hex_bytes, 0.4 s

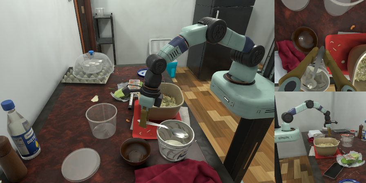R 20 419 480, -16 98 -7, 33 12 94, 12. Camera 1281, -1 51 86, 100 1 0

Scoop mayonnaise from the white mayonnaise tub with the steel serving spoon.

8D68CA73F7F8839980FFF
